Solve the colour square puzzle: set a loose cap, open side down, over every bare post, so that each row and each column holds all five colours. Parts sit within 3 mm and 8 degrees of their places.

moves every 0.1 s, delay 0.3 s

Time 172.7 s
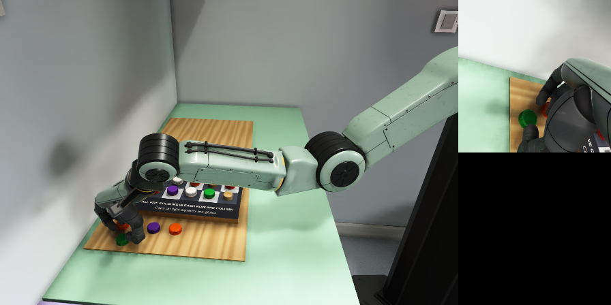C529 R442627377499600500416500554021t522528629i523584630m508552589r487549579e554581381

R500506500i501495500
Ri501495500
R501503500t500502500i500496501
Rt500502500i500496501
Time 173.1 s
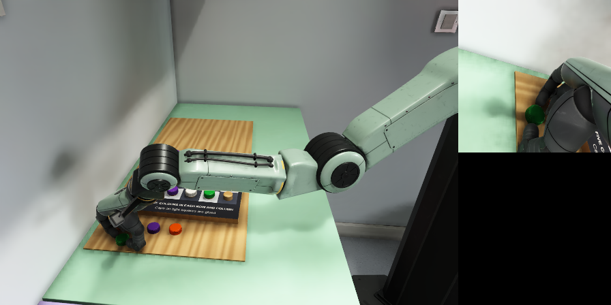C529 R442632377499600500416499554017t522530629i523582630m508552589r487549579e554581381

Rt500499499i500499500
R501500500t500500499i500498499m500500497r500500497
R501497500m500500496r500500496
R500492500t500503499i500497499
R500488500m500500496r500500497
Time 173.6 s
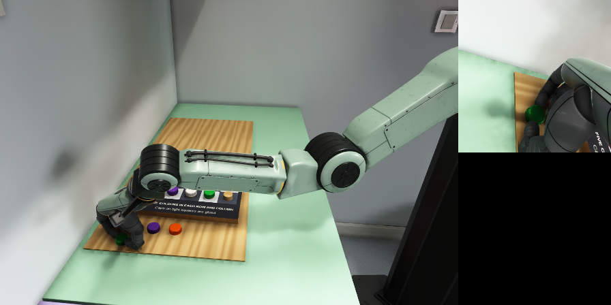C529 R442632377499600500416499554014t522532629i523579631m508552589r487549579e554581381

R500488500m500500496r500500497
R500490500i500497499m500500496r500501497
Rm500501497
R500498500r500501498
